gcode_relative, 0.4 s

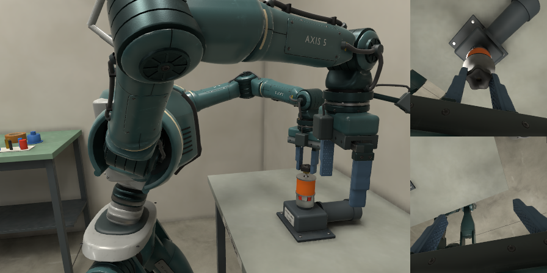R 409 -309 323, 0 0 -100, 0 -100 0, 110. L 482 87 200, -1 0 -100, 66 -75 0, 37. Base. Camera 203 -765 523, -3 97 -25, 100 2 -3

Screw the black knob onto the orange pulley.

T2 G91 G1 X0.4 Y0.4 Z-4.4 A0.0 B0.0 C0.0 S0.2
